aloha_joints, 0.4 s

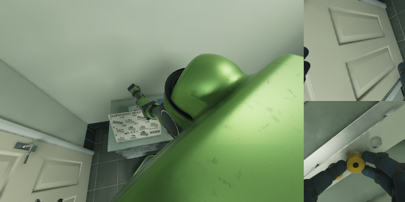R joints 23 29 48 -25 -105 -45, 525 -450 89, 4 3 -100, 93 37 5, 20, tips 0 -19 145, 12 19 147, -12 17 146. L joints 36 -13 114 2 -96 -20, 427 422 183, 68 18 -71, -68 -18 -71, 126, tips 0 75 145, 12 -74 147, -12 -74 147. Torso joints 816. Base. Head -52 55. Camera 78 -58 991, 35 -45 -82, -79 -61 0
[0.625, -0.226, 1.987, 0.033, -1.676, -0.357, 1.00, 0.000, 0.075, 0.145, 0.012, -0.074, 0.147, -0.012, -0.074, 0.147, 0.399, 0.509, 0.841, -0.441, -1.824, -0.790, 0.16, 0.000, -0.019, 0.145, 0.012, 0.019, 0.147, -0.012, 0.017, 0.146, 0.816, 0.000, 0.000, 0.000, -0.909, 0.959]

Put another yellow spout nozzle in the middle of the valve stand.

[0.625, -0.226, 1.987, 0.033, -1.676, -0.357, 1.00, 0.000, 0.075, 0.145, 0.012, -0.074, 0.147, -0.012, -0.074, 0.147, 0.416, 0.526, 0.805, -0.386, -1.833, -0.714, 0.04, 0.000, -0.007, 0.141, 0.012, 0.007, 0.143, -0.012, 0.009, 0.143, 0.816, 0.000, 0.000, 0.000, -0.907, 0.959]
